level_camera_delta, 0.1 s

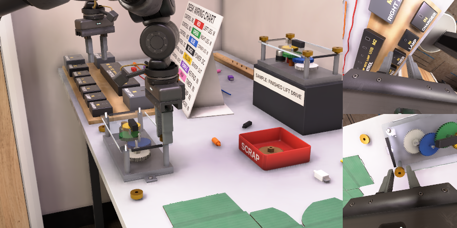R -28 382 905, 0 100 0, -32 0 95, 32. L -240 318 1390, 0 100 0, -81 0 -59, 35. Base. Camera 1272, -1 35 94, 100 3 0

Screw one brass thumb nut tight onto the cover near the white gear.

R500500500500444500500 L500500500 B500500500
